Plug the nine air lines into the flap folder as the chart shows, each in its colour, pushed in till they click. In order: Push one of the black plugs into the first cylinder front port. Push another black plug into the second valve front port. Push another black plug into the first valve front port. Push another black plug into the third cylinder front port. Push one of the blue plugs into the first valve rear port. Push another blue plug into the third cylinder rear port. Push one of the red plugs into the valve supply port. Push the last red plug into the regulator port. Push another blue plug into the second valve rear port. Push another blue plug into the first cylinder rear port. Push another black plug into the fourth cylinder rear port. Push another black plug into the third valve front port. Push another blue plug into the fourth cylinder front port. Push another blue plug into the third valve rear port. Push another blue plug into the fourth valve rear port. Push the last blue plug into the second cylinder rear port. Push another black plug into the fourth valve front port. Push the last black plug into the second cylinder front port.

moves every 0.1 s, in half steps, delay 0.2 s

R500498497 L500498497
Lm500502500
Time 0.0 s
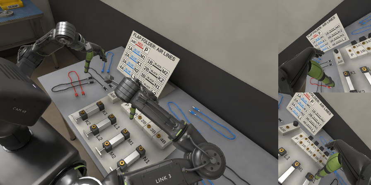C546 R507644368500600500561500579096t515488623i521606624m504606625r487607622l472604602e549617301 L453630420500600500439500421096t515512623i521394624m504394625r487393622l472396602e378624421

Li498500500m500519499r500511501l500502501
R499498498 Li496500500m500544485r500542494l502524507
Li495500500m502555462r502564467l506554496
Lm502542456r503552448l507562468
Li498500500m502518468r502525456l504538454
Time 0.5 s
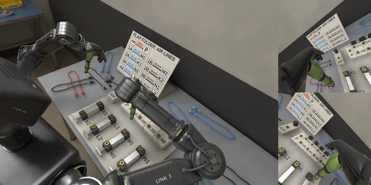C546 R507644368500600500561500579096t515488623i521606624m504606625r487607622l472604602e549617301 L453630420500600500439500421086t515512623i518395624m504427618r487422620l473410608e378624421

Lr501504479l502512463
Lm500501494r500500495l500500484
L499498498t500499500i500501500m500500496r500499495l501500494
L492514512500494494500t500496501i500504501e470504496
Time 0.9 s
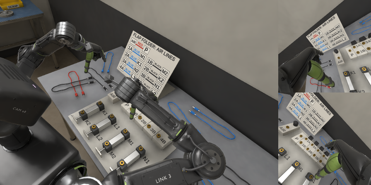C546 R507644368500600500561500579096t515488623i521606624m504606625r487607622l472604602e549617301 L453630420500600500439500421072t515512623i516395624m506456578r490461571l478461563e378624421

L481538533498482486500t500481504i500518504m500501497r500500496l501500497e433514489
L470554545495476478500t500493502i500507502m500500499r500500499l500499500
L468556549495474475500t500490502i500510502m500500498r500499498l500499499
L470558547496474477500t500502498i500498498m500500501r500499500l500500501
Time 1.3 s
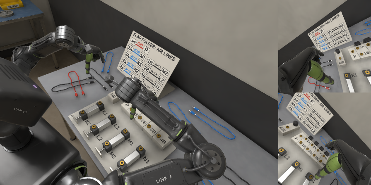C546 R508644368500600500561500579096t515488623i521606624m504606625r487607622l472604602e549617301 L451635425507600499446503416057t515502626i516405627m506457574r490460566l479461559e372626420

L471556546497474479500t500501498m500500501
L471556546497472479500t500500498i500498498
L470556547496472477500t499497500i499503500
L470556547496474477500t499494500i499506500
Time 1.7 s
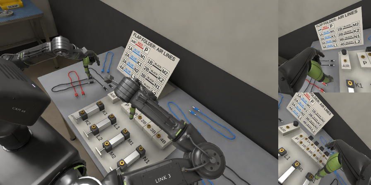C546 R507644368500600500561500579096t515488623i521606624m504606625r487607622l472604602e549617301 L445648436524597499465508407054t515501625i516406625m506457574r490460566l479461559e355633414

L472556548497474479500t500493500i500507500
L474558546497474479500t500497500i500503500
L474560546496474477500t501485500i501514500m500500498r500500498l500499498
L471558546496474477500t500490500i500505500m501500500r500501500l500499500
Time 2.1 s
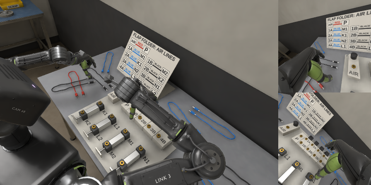C546 R507644368500600500561500579096t515488623i521606624m504606625r487607622l472604602e549617301 L439661447540592502486509401045t515494624i515413625m506456574r490460566l479461560e343635407

L473558545497474479500t500496500i500505500r500500501
L473558545497472479500t500498500i500505500m500500501r500500501l500500501
L473560545496472477500t500497500i500506500
L473558545496474477500t500490500i500507500e499512496
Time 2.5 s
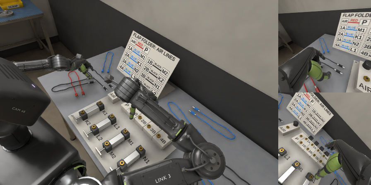C546 R507644368500600500561500579096t515488623i521606624m504606625r487607622l472604602e549617301 L434675458554584509507506400032t515485625i515420625m507456574r490460566l478460559e337636403

L475556545497474479500t500496500i500505500
L482540534500480484500t500496500i500505500
L492516512499490493500t500498499
Lt501490498i501510498m500500498r500500498l501500499
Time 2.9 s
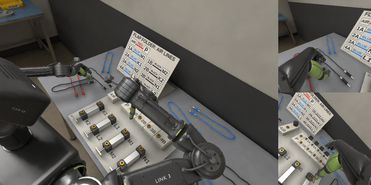C546 R507644368500600500561500579096t515488623i521606624m504606625r487607622l472604602e549617301 L428688470565574519527500404021t515479625i516429626m506456574r490460566l478460559e337640401

Lt500500499i500501500m500501500r500500499l501501500
Lt500494499i500507498m500500499l500500499
Lt499503501i499496501m500500501r500500501l500500501
hold
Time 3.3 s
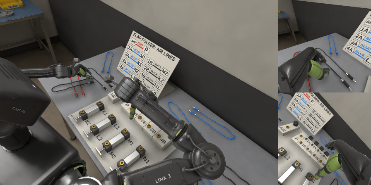C546 R507644368500600500561500579096t515488623i521606624m504606625r487607622l472604602e549617301 L428688470565573519529500404014t516474623i516434625m506457574r490460565l479461559e337640401

L502496496
L502494496
hold
hold
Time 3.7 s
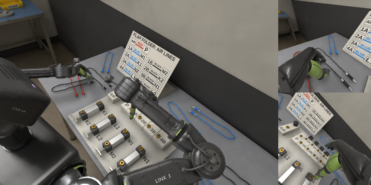C546 R507644368500600500561500579096t515488623i521606624m504606625r487607622l472604602e549617301 L428688470565573519529500404017t515476624i515431626m506457574r490460566l479461560e337640401

L499500498t500499500i500501500
L497520503502494499500
L494544505502490499500
L492554507500488500500t500495499i500506499m500500499r500500499l500500499
L492550507500488500500t500499500i500501500m500500501r499500500l500501500
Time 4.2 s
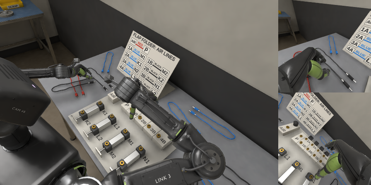C546 R507644368500600500561500579096t515488623i521606624m504606625r487607622l472604602e549617301 L428690470565573521530500405016t515475624i515431626m506457574r490460566l479461560e337642401

L495536504500490500500m500500501r500500501
L498522501m500500501r500500501
L502512499l501500500
L500512497
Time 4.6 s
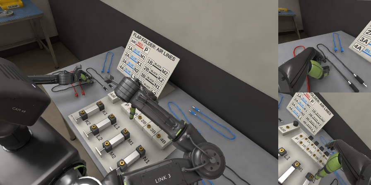C546 R507644368500600500561500579096t515488623i521606624m504606625r487607622l472604602e549617301 L426701472563573526538500408013t515473624i515433625m506457574r490460566l478461560e340648401

L500512497
L500510497
L500504497
hold
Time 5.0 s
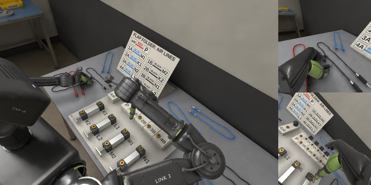C546 R507644368500600500561500579096t515488623i521606624m504606625r487607622l472604602e549617301 L426704472563573526538500408014t515474624i515433626m506457575r490460567l479461560e341650401

hold
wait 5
L500502497
L500506497
L500506497
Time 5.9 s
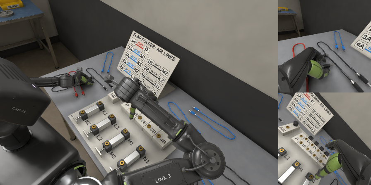C546 R507644368500600500561500579096t515488623i521606624m504606625r487607622l472604602e549617301 L426705472563573526538500408014t515474624i515433626m506457575r490460567l479461560e341650401

hold
Li499500500
Lt498500500
hold
L500506497i499499500
hold
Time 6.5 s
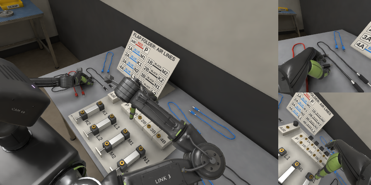C546 R507644368500600500561500579096t515488623i521606624m504606625r487607622l472604602e549617301 L426705473564573527538500408014t516474624i515433625m506457575r490460567l479461560e341651401

L500502497
L500500497t499496500i500504500
Li500505500
L500500497t499495500
Lt499496500i500506500
Lt499496500i500505500
Lt499495500i501506500
